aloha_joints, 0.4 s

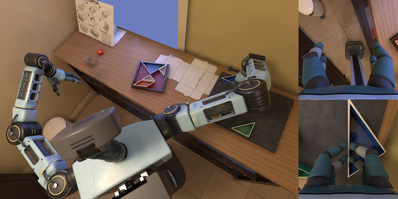R joints 43 123 -88 81 -55 59 -170, 136 -707 82, 0 0 -100, 48 -88 0, 0, tips 18 -6 130, 19 8 131, -19 7 131, -19 -6 130. L joints 97 25 -76 67 -91 109 -47, 559 149 269, 0 0 -100, 0 -100 0, 112, tips 19 66 131, 19 -66 131, -19 -66 131, -19 66 131. Torso joints 686. Base. Camera -87 -140 963, 43 -8 -90, -47 -87 -15
[1.696, 0.434, -1.320, 1.171, -1.583, 1.894, -0.821, 1.00, 0.019, 0.066, 0.131, 0.019, -0.066, 0.131, -0.019, -0.066, 0.131, -0.019, 0.066, 0.131, 0.753, 2.146, -1.533, 1.410, -0.967, 1.030, -2.968, 0.00, 0.018, -0.006, 0.130, 0.019, 0.008, 0.131, -0.019, 0.007, 0.131, -0.019, -0.006, 0.130, 0.686, 0.000, 0.000, 0.000]

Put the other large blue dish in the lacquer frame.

[1.695, 0.435, -1.319, 1.171, -1.583, 1.894, -0.822, 1.00, 0.019, 0.066, 0.131, 0.019, -0.066, 0.131, -0.019, -0.066, 0.131, -0.019, 0.066, 0.131, 0.732, 2.155, -1.491, 1.443, -0.977, 1.036, -2.906, 0.00, 0.018, 0.024, 0.108, 0.019, -0.036, 0.092, -0.019, -0.034, 0.093, -0.019, 0.034, 0.094, 0.686, 0.000, 0.000, 0.000]
